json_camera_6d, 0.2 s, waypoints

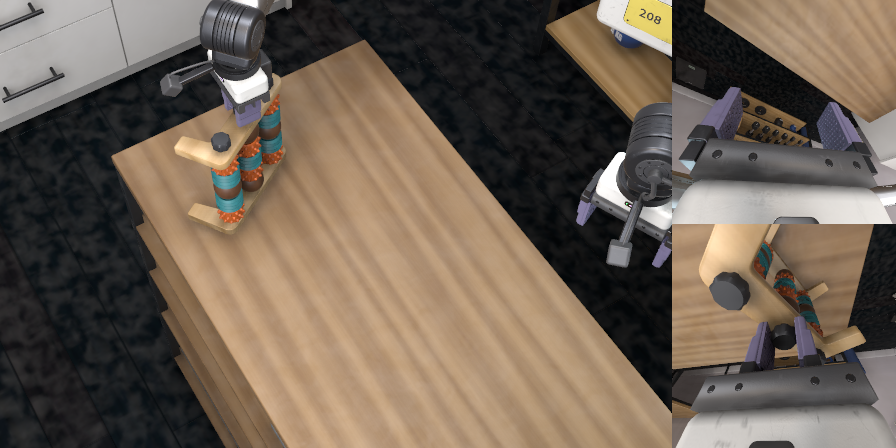R -143 -177 1641, 0 54 84, -51 -72 46, 28. L 359 7 1334, 0 53 85, -81 -49 31, 94. Camera 1516, 0 -53 -85
{"right": {"position": [-0.143, -0.177, 1.641], "rotation": [-0.860, 0.432, -0.273, -0.511, -0.725, 0.462], "gripper": 0.028}, "left": {"position": [0.359, 0.007, 1.334], "rotation": [-0.581, 0.688, -0.435, -0.814, -0.492, 0.309], "gripper": 0.094}}

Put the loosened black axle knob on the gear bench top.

{"right": {"position": [-0.143, -0.179, 1.638], "rotation": [-0.740, 0.568, -0.359, -0.672, -0.624, 0.399], "gripper": 0.017}, "left": {"position": [0.359, 0.007, 1.334], "rotation": [-0.580, 0.689, -0.436, -0.815, -0.491, 0.309], "gripper": 0.094}}
